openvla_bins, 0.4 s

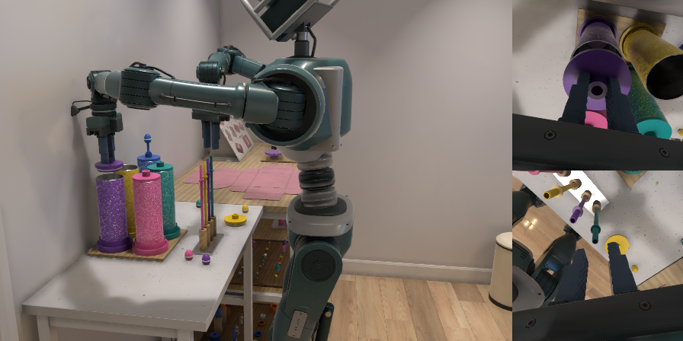R -132 -77 1454, 0 97 25, -76 -16 63, 24. L -410 -34 1368, 1 97 25, 24 -24 94, 20. Base. Camera 587, 0 -97 -25

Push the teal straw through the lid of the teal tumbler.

127 131 128 128 128 128 56 128 131 129 128 128 128 23 128 128 128
